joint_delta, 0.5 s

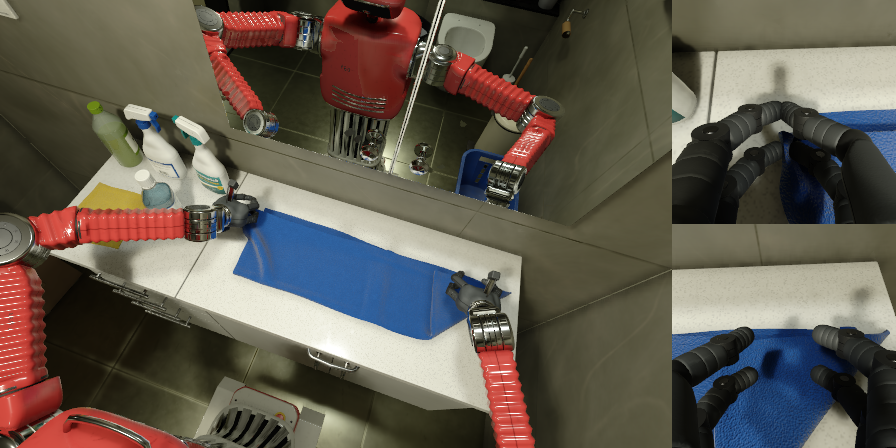R joints 96 74 -80 97 -111 57 -61, 665 -482 89, 71 -3 -70, -3 -100 1, 44, tips 18 -30 147, 18 30 147, -18 30 146, -18 -30 146. L joints 123 35 -119 101 -119 53 -14, 700 161 69, 71 -5 -70, -7 -100 0, 0, tips 19 2 147, 18 -7 148, -18 -6 147, -18 11 147. Torso joints 313. Camera 257 -206 922, 48 11 -87, 32 -95 5

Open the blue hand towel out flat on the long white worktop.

R493484508576460534581501t500499500i500501500m500501500r500499500 Lt500474483i500539473m500538473r500460475
